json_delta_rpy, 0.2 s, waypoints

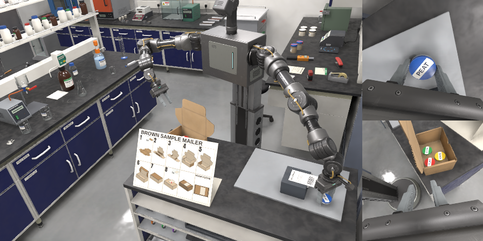R 424 -208 1078, 0 70 -71, 100 0 0, 36. L 374 797 921, 0 0 -100, 95 -31 0, 55. Base. Camera 1415 1117 1995, -53 -65 -54, -73 68 -9

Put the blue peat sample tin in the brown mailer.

{"right": {"position": {"x": -0.6, "y": -0.9, "z": 0.1}}, "left": {"position": {"x": -1.1, "y": -0.1, "z": 35.3}, "rotation": {"roll": -0.1, "pitch": 0.1, "yaw": 0.0}, "grip": 0.46}}
